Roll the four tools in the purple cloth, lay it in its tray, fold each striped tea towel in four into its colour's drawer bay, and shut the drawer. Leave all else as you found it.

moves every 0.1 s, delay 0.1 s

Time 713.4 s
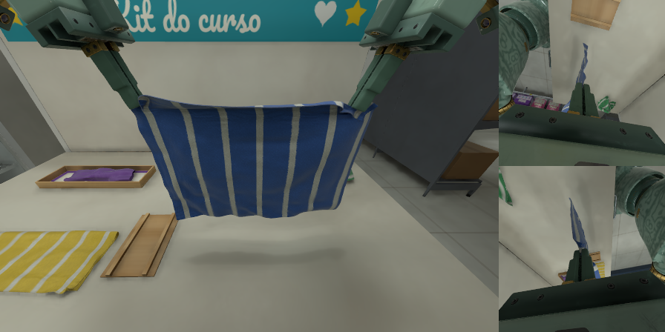C531 R542516320468595500500500400002e600500273 L455515320533595500500500600002e398499272 E500532

R500503478 L500503477
R500506469 L499505467500500501500
R499509463500500499500 L499507461499500501500
R499513458 L500510458
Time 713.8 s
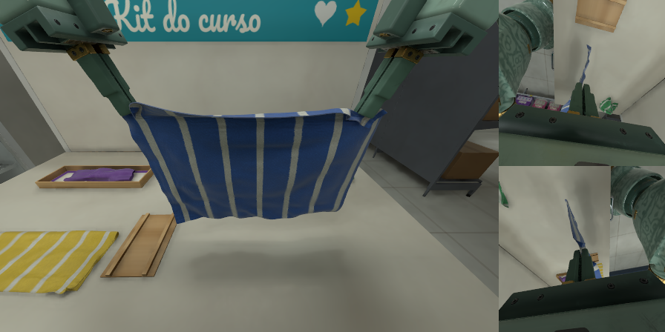C531 R542518311469595501499501400002e607503269 L455517310531595501499499600002e391502268 E500532

R500514455 L501512455499500501500
R500516454 L501514454
R500517455 L500515455
R499518458 L499517459
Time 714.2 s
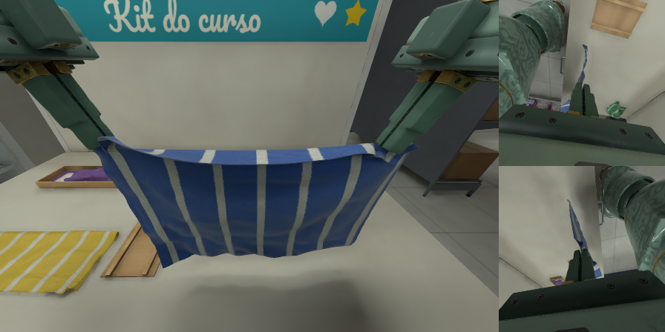C531 R541524295469595501499501400002e614507265 L456522294530595501499499600002e385506264 E500532

R499519462 L499518462
R499522466 L499521466
R499525471 L499525470e487511488
R499526477 L499527477
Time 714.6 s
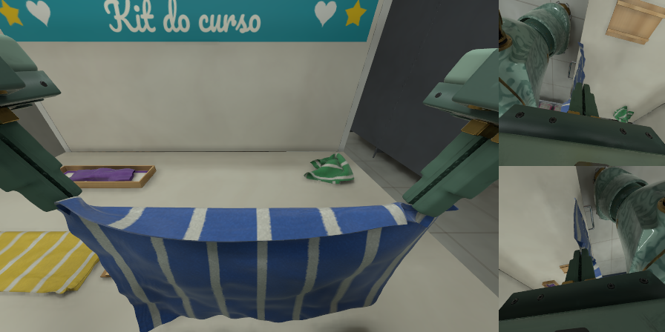C531 R541534277469595501499501400002e621514261 L455531277530595501499499600002e377512258 E500532

R500525483 L500526484
R501521496500500499500 L500522496
R501517509e503506500 L500517509
R501514520e500505503 L500514519
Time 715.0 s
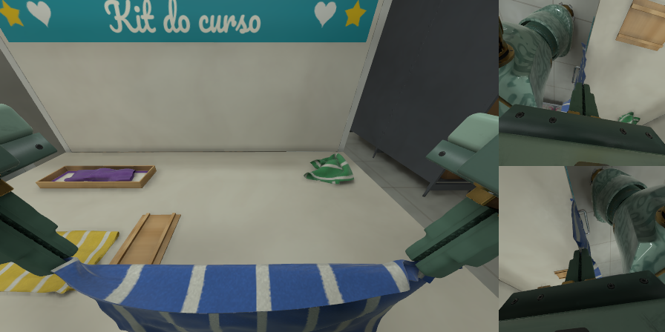C531 R541544273470595501499501400002e623518260 L455542273530595500500500600002e374517257 E500532

R501513525e500506505 L500514525
R501512527 L500513527
R501512528 L500513527
R501513531 L499514529
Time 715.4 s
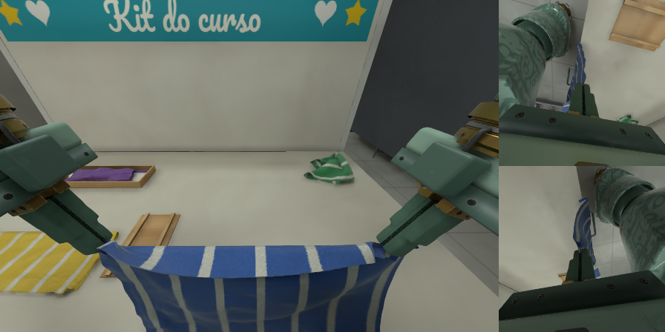C531 R541549284470595500500500400002e622520263 L455547283530595499500501600002e375519261 E500532

R501513533 L499514533
R500513533 L498514533
R500514532 L498514532
R501514532 L499513532e506502510
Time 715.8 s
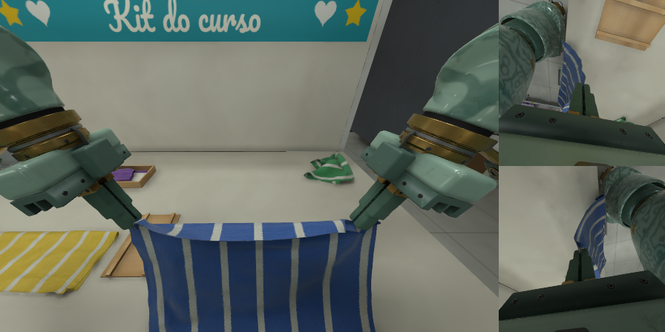C531 R541555298470595500499500400002e620523268 L455554297531595499500501600002e377522266 E500532

R501514532 L499513531e509499511
R501514531 L499514531e508502512
R500514530 L499516530
R500515530 L500516530
